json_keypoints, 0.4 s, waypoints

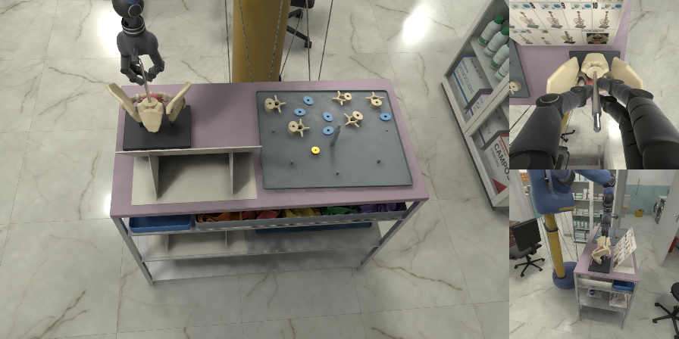R 172 -820 1182, 0 0 -100, -65 -76 0, 0, tips 0 -11 176, 15 13 178, -15 6 176. Base. Camera 1013 -1221 2159, -34 38 -86, 67 74 6
{"arm": {"points": [171.9, -820.0, 1302.1, 178.5, -812.3, 1182.1, 165.4, -827.4, 1182.1], "thumb": [0.0, -10.8, 176.0], "index": [15.2, 12.9, 178.3], "middle": [-15.2, 5.8, 175.9]}, "base": [0.0, 0.0, 0.000]}

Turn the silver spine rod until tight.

{"arm": {"points": [178.1, -818.4, 1303.2, 188.4, -817.4, 1183.2, 168.4, -819.1, 1183.2], "thumb": [0.0, 1.3, 170.9], "index": [15.2, -0.1, 173.6], "middle": [-15.2, -0.1, 173.7]}}
